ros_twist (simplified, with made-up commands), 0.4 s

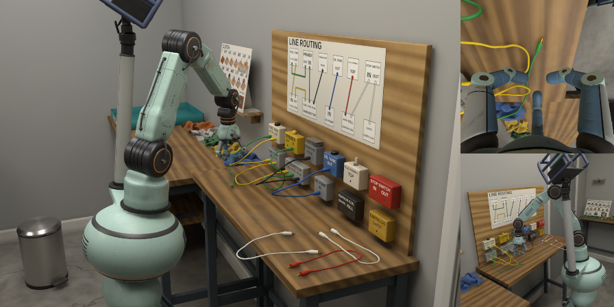R 348 255 114, 4 5 -100, -83 55 -1, 33, tips 0 -24 133, 21 12 133, -21 12 132. Base. Camera -290 -1508 714, 33 90 -29, 94 -35 -2

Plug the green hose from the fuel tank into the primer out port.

twist: {linear: {x: -0.004, y: -0.002, z: -0.050}, angular: {x: -0.09, y: 0.06, z: 0.13}}
gripper: {position: 0.032}
thumb: {thumb_x: 0.000, thumb_y: 0.000, thumb_z: 0.000}
index: {index_x: 0.000, index_y: 0.000, index_z: 0.000}
middle: {middle_x: 0.000, middle_y: 0.000, middle_z: 0.000}
cmd_vel: {linear: {x: 0.000, y: 0.000}, angular: {z: 0.000}}
